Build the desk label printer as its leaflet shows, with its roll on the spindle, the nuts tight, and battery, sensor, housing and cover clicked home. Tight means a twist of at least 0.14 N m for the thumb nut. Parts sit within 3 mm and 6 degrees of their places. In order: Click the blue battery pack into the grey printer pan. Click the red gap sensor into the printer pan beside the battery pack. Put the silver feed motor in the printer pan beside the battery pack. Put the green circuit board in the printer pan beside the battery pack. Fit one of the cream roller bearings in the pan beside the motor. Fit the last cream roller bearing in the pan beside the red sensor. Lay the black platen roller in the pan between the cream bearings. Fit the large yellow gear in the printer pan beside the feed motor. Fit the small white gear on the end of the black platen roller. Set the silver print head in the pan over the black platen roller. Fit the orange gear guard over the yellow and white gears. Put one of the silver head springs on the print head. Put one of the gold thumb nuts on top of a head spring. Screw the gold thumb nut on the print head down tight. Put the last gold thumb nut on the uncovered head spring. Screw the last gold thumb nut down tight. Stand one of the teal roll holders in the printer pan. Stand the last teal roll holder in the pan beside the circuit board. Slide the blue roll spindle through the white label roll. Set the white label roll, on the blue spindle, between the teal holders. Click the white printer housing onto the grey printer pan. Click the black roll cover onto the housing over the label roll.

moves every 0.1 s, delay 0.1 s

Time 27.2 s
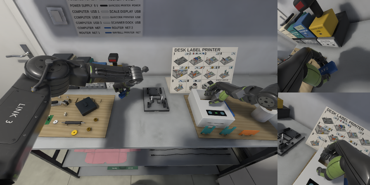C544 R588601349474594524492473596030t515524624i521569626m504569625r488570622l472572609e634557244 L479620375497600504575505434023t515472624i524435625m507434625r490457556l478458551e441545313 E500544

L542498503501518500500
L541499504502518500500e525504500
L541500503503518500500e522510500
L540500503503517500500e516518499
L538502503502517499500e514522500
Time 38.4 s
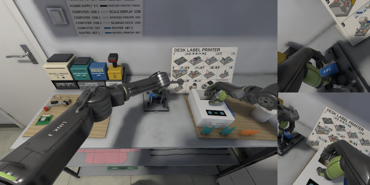C544 R588601349474594524492473596030t515524624i521569626m504569625r488570622l472572609e634557244 L528626380497600505506505400031t515476624i524430625m506431626r490460566l479461560e467569309 E500544

Lt500496500i500504500m500505500
Lt500496500i500504500m500505500
Lt500496500i500504500m500505500
Lt500496500i500504500m500505500
Lt500496500i500504500m500505500
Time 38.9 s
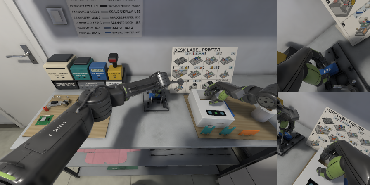C544 R588601349474594524492473596030t515524624i521569626m504569625r488570622l472572609e634557244 L528626380497600505506505400018t515470624i524436625m506438626r490460566l479461560e467569309 E500544

Lt500496500i500504500m500504500
Lt500496500i500504500
Lt500496500i500504500
Lt500498499i499501500m500502499
Lt501488496i499505498m500506497r500499498l500499498
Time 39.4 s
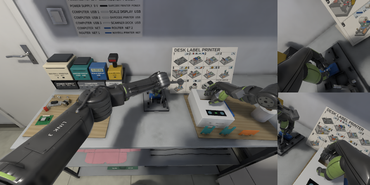C544 R588601349474594524492473596030t515524624i521569626m504569625r488570622l472572609e634557244 L528626380497600505506505400006t515464624i524442625m506444626r490460566l479461560e467569309 E500544

Lt500497499i499501500m500502499r500499500l500499500
Lt501489497i499505499m500505498r500500498l500500498
L499499500t502483493i498509497m499508496r500500497l500500498
Lt502480491i498511496m499509495
L499499499t499507503i501498501m501496502r500500502l500500502
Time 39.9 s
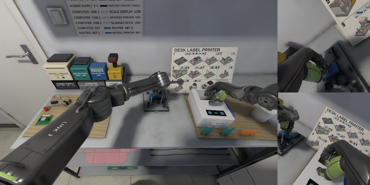C544 R588601349474594524492473596030t515524624i521569626m504569625r488570622l472572609e634557244 L528626380497600505507506400000t516455622i523446624m506449623r491460564l479461558e467569309 E500544

Lt499509503m501494503r500500502l500500502
hold
Lr500500501l500500501
Lm500499500
hold
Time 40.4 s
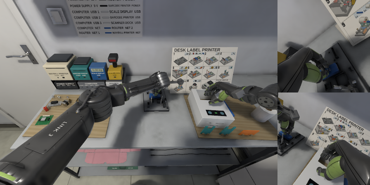C544 R588601349474594524492473596030t515524624i521569626m504569625r488570622l472572609e634557244 L528626380497600505506505400002t515461624i524444625m506445625r491460565l479461559e467569309 E500544

L498500499
L499502499
L499503499
L499505498
L499507498
L498509499
L499499499
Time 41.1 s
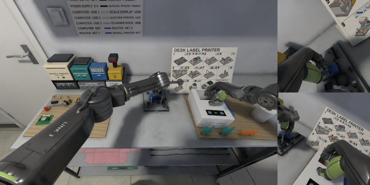C544 R588601349474594524492473596030t515524624i521569626m504569625r488570622l472572609e634557245 L528626381497600506506506400003t515462624i524444625m506444625r491460566l479461560e468569310 E500544

hold
L499500500
hold
hold
hold
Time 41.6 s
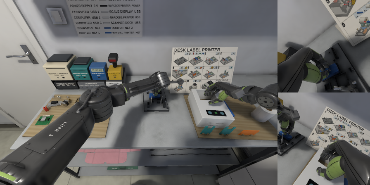C544 R588601349474594524492474596030t515524624i521569626m504569625r488570622l472572609e634557244 L528626381497600505506505400003t515462624i524444625m506444625r491460566l479461560e468569309 E500544

hold
L500500498500501500500m501500501
L501500498500502500500t501500500
L502500499500503500500
L502502499500503499500m500499501
L501503498m500498501
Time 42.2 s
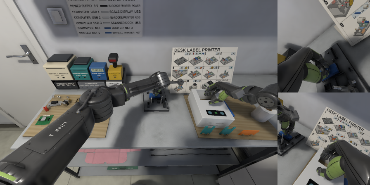C544 R588601349474594524492473596030t515524624i521569626m504569625r488570622l472572609e634557244 L529626381497600506503506400002t515462624i524444625m507446625r491460566l479461560e468569309 E500544

L500505498
L499507498m500497501
L499509498
L499499500500500500500t500501501
L499499499m500497502
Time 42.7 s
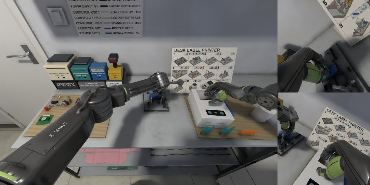C544 R588601349474594524492473596030t515524624i521569626m504569625r488570622l472572609e634557245 L529627381498600506502506400002t515461624i524444625m506445625r491460566l479461560e468570310 E500544

L500500500500500500500
L499500498m500499501
hold
Lm500499500
Lt501500499
L496497497499500499500
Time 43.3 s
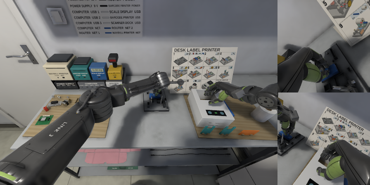C544 R588601349474594524492473596030t515524624i521569626m504569625r488570622l472572609e634557244 L529626381497600506502506400003t515462625i524444625m506443626r491460566l479461560e467570309 E500544

L491493497499501499500
L483492497m500501500
L477494496
L473496496t499500501
L473500497
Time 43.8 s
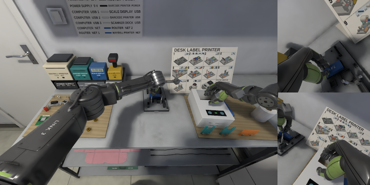C544 R588601349474594524492473596030t515524624i521569626m504569625r488570622l472572609e634557244 L522624380498600505502505400003t516462624i524444625m506443626r491460566l479461560e458569311 E500544

L480506498
L488510498
L495510498
L498508499
L501504499
